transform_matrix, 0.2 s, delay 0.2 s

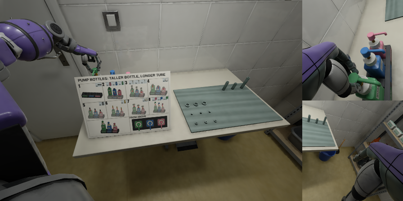R 439 -400 408, 0 0 -100, 100 0 0, 96, tips 15 -12 123, 21 106 124, 4 106 125, -13 107 122. L 408 645 213, -1 -4 -100, -99 16 0, 17, tips 14 -28 124, 23 -60 125, 6 -60 125, -10 -43 56. Base. Head 37 46. Camera 132 49 559, 56 42 -72, 60 -80 0
right matrix: 0.000 1.000 0.001 0.439 1.000 0.000 0.000 -0.400 0.000 0.001 -1.000 0.408; gripper: 0.096; thumb: 0.015 -0.012 0.123; index: 0.021 0.106 0.124; middle: 0.004 0.106 0.125; ring: -0.013 0.107 0.122
left matrix: -0.157 -0.987 -0.010 0.408 -0.987 0.158 -0.037 0.645 0.039 0.004 -0.999 0.213; gripper: 0.017; thumb: 0.014 -0.028 0.124; index: 0.023 -0.060 0.125; middle: 0.006 -0.060 0.125; ring: -0.010 -0.043 0.056
base: 0.000 0.000 0.000
head: 0.648 0.797

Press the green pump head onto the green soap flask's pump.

left matrix: -0.160 -0.987 -0.010 0.408 -0.986 0.161 -0.038 0.643 0.039 0.004 -0.999 0.209; gripper: 0.003; thumb: 0.018 -0.053 0.116; index: 0.021 -0.046 0.120; middle: 0.006 -0.051 0.121
